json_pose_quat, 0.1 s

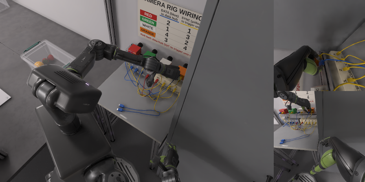R 312 -145 136, -14 61 -78, 98 22 0, 96, tips 15 -12 123, 21 106 124, 4 106 125, -13 107 122, -28 104 102. L 644 166 176, 55 23 -80, -52 85 -12, 5, tips 15 -32 124, 17 -59 124, 7 -45 62, -11 -43 55, -22 -42 50. Base. Camera 61 -356 1085, 30 50 -81, 85 -53 -1
{"right": {"position": [0.312, -0.145, 0.136], "rotation": [0.261, -0.591, -0.735, -0.207], "gripper": 0.096, "thumb": [0.015, -0.012, 0.123], "index": [0.021, 0.106, 0.124], "middle": [0.004, 0.106, 0.125], "ring": [-0.013, 0.107, 0.122], "little": [-0.028, 0.104, 0.102]}, "left": {"position": [0.644, 0.166, 0.176], "rotation": [0.312, -0.276, 0.909, 0.031], "gripper": 0.005, "thumb": [0.015, -0.032, 0.124], "index": [0.017, -0.059, 0.124], "middle": [0.007, -0.045, 0.062], "ring": [-0.011, -0.043, 0.055], "little": [-0.022, -0.042, 0.050]}, "base": [0.000, 0.000, 0.000]}

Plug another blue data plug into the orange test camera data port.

{"left": {"position": [0.649, 0.168, 0.176], "rotation": [0.312, -0.276, 0.908, 0.031], "gripper": 0.000, "thumb": [0.017, -0.050, 0.118], "index": [0.018, -0.044, 0.118], "middle": [0.007, -0.045, 0.063], "ring": [-0.010, -0.043, 0.056], "little": [-0.021, -0.042, 0.051]}}
